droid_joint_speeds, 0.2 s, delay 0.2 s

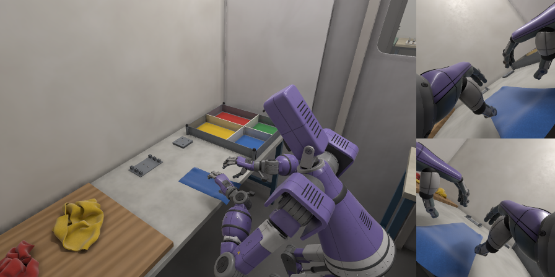R joints 53 48 -47 135 -19 -46 64, 513 -70 881, 68 28 -68, 63 26 73, 66, tips 15 7 125, 21 87 125, 4 87 125, -13 88 121. L joints 60 45 -56 135 -22 -56 67, 513 49 881, 68 -24 -70, -66 22 -72, 68, tips 15 -6 125, 21 -89 126, 4 -88 125, -13 -89 121. Torso joints 327. Base. Camera -66 855 1760, 52 -67 -52, -80 -60 -2

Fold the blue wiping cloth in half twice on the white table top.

[-1.15, -0.45, 0.58, -0.18, -1.93, 0.83, 1.07, 0.32, 0.000, 0.000, 0.000, 0.000, 0.000, 0.000, 0.000, 0.000, 0.000, 0.000, 0.000, 0.000, -0.73, -0.02, -0.01, -0.19, -1.74, 0.30, 1.04, 0.32, 0.000, 0.003, 0.000, 0.000, 0.002, 0.000, 0.000, 0.000, 0.000, 0.000, 0.000, 0.000, 0.001, 0.000, 0.000, 0.00]
